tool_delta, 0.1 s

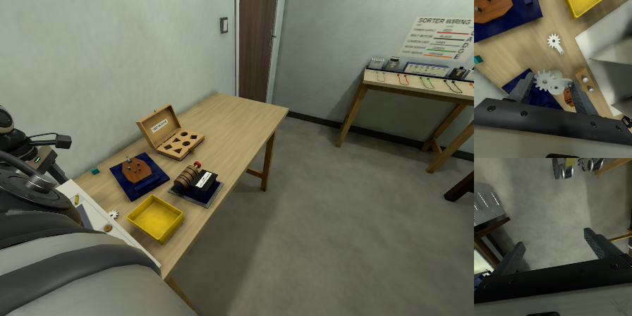R 391 73 -35, 0 100 0, -82 0 57, 110. L -462 376 291, 0 100 0, 25 0 -97, 68. Base. Head 34 42. Camera 539, 0 66 75, 100 0 0

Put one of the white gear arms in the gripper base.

R500500500 L502495504500500501490 B500500500 E500499
